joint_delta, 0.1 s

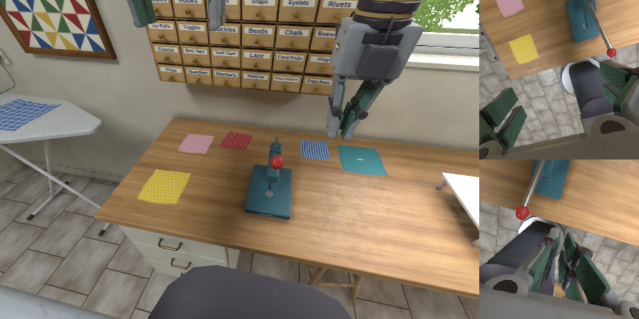R joints 120 39 -86 109 -60 103 -106, 431 -93 442, -1 -1 -100, 0 -100 1, 10. L joints 132 42 -91 91 124 -115 57, 472 190 566, 0 0 -100, 0 -100 0, 112. Torso joints 330. Camera 106 17 639, 71 15 -69, 20 -98 0

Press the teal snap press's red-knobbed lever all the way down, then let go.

R481436481462471464510490 L500501500502501500501500
